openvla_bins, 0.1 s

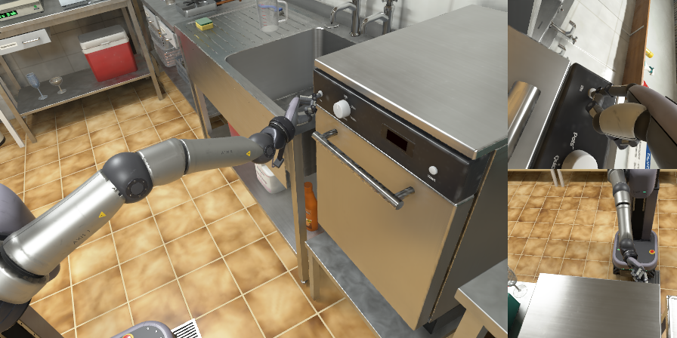R 171 -145 877, 99 -11 13, -16 -88 44, 0, tips 28 66 79, 24 92 102, 5 34 54, -8 32 50. Camera 717, -13 -75 -64

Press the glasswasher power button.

129 128 128 128 128 128 1 128 128 128 128 128 128 128 128 128 128 128 128
